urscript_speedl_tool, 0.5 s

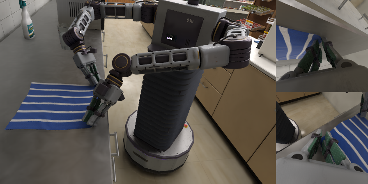R -146 465 757, 54 71 -45, -64 0 -77, 13. L -109 465 490, -41 72 -57, 81 0 -58, 12. Camera 1346, 7 55 83, 99 -13 0

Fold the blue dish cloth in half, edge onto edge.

speedl(in_tool([0.002, 0.019, -0.002, 0.00, 0.00, 0.00]), a=5) # right
rq_move(253) # right
speedl(in_tool([-0.001, -0.018, 0.001, -0.01, 0.01, -0.01]), a=5) # left
rq_move(254) # left
